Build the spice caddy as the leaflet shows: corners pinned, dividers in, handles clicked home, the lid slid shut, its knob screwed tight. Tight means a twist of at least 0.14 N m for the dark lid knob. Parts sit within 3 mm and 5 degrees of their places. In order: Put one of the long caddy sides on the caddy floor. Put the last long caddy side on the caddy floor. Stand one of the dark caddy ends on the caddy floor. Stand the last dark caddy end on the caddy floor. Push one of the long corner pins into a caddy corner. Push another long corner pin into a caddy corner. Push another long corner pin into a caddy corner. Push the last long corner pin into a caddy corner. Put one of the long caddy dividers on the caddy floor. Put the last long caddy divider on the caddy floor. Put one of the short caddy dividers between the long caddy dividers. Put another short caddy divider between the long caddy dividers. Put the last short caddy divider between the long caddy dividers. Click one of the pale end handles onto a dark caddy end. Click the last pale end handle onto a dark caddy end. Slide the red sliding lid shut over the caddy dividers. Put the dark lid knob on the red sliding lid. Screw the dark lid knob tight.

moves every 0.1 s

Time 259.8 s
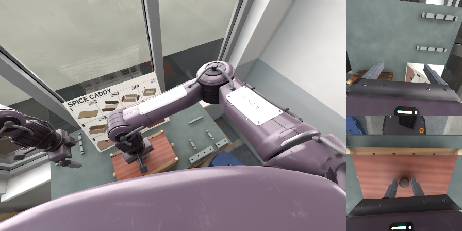C558 R466652288501600499419500441037e530561315 L395642290500600500453500588110e369549225

R502499500500453500500
R501500499500447500500
R501500498500446500500e491483498
R501499499500445500500
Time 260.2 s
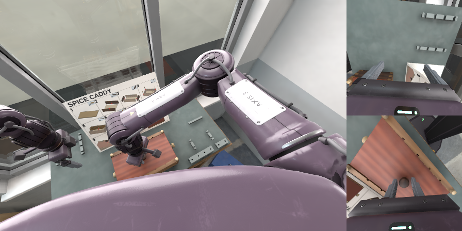C558 R466652289502600500489500401037e527554315 L395642290500600500453500588110e369550225

R502499499500446500500
R502499500500446500500e492482497
R501499500500446500500
R501499499500445500500e491480495
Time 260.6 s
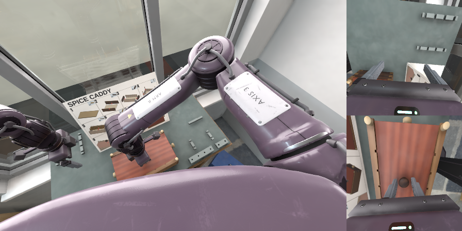C558 R466652289501600501567500425037e523545314 L395642290500600500453500588110e369549225

R501500499500446501500e494489496
R501500499500446501500e499495499
R501499499500446500500e503506502
R501499500500446500500e505513503
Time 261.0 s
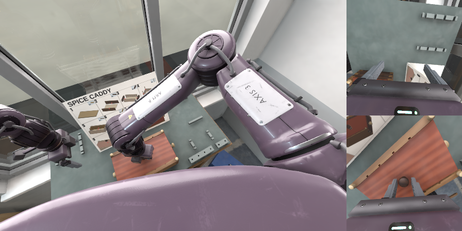C558 R466652289500600502599500489037e523543314 L395641290500600500453500588110e369549226

R501500499500445500500e503507502
R501499499501445501500e502502501
R501499499500446501500e501500500
R501500499500446500500e502502501
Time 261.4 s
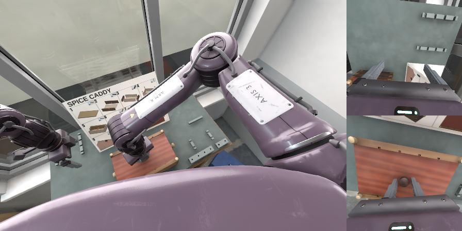C558 R466651289499600501567500575037e525544314 L395641290500600500453500588110e369549225

R501499499500446500500
R501499499500446500500
R501500499500445500500e496490498
R501499499500445500500e498497499
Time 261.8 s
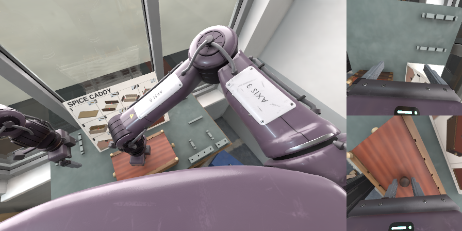C558 R466652289499600499488500599037e523541313 L395642290500600500453500588110e369550225

R501500499500446500500e498500499
R501500499500446501500e500500500
R501499499500446501500e500498500
R502499499500446500500e498501499
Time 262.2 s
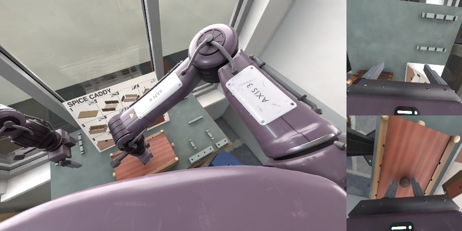C558 R466652288499600498425500566037e523540313 L395641290500600500453500588110e369549225

R502499499500445500500
R501499499500445500500
R501499499501450500463
R501500499500469500500
